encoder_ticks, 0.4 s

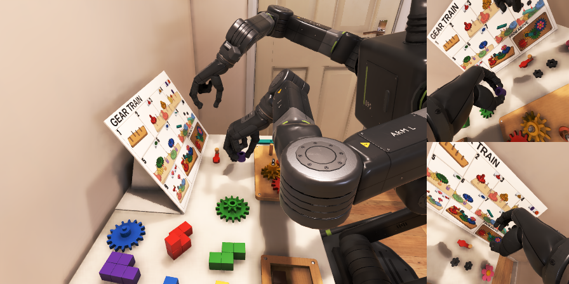R joints 121 34 -101 105 71 -75 75, 558 -102 942, 0 0 -100, 100 0 0, 34, tips 15 22 124, 24 72 125, 6 71 125, -10 40 66, -22 39 60. L joints 92 29 -84 125 49 -97 89, 449 42 849, 0 0 -100, -100 3 0, 15, tips 15 -33 123, 24 -63 125, 6 -63 125, -10 -43 56, -22 -42 51. Torso joints 180. Base. Camera 460 637 1235, 10 -86 -50, -99 -9 -4
3421,2437,900,3241,2860,1198,2897,34,15,22,124,24,72,125,6,71,125,-10,40,66,-22,39,60,3098,2374,1094,3468,2606,947,3066,15,15,-33,123,24,-63,125,6,-63,125,-10,-43,56,-22,-42,51,180,0,0,2048

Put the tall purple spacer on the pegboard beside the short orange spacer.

3420,2437,900,3241,2859,1199,2898,35,15,22,124,24,73,125,6,71,125,-10,40,66,-21,39,60,3146,2185,1038,3470,2641,885,3215,0,17,-52,117,23,-54,122,5,-54,121,-10,-43,55,-21,-42,51,181,0,0,2048
